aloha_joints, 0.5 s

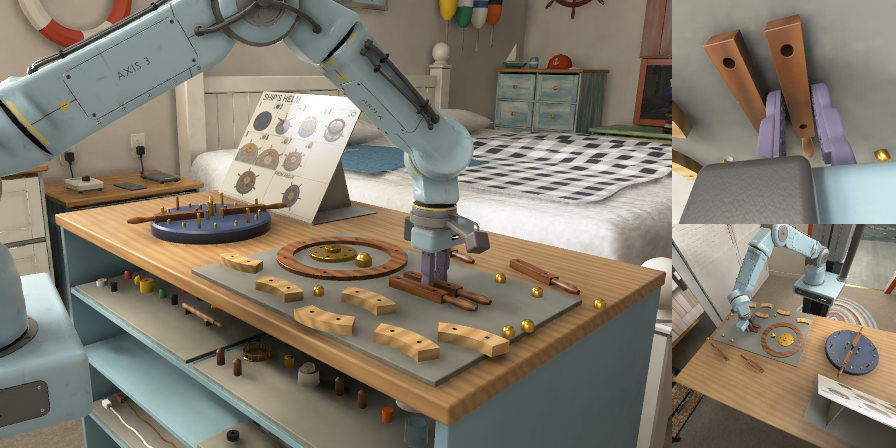R joints 14 54 4 78 -20 56 -125, 661 -121 22, -1 0 -100, 98 20 -1, 21. Torso joints 505. Base. Camera 95 -767 332, 51 82 -25, 85 -53 1
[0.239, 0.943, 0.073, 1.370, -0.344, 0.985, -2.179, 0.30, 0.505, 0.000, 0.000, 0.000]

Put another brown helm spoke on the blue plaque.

[0.239, 0.939, 0.073, 1.369, -0.346, 0.990, -2.181, 0.00, 0.505, 0.000, 0.000, 0.000]
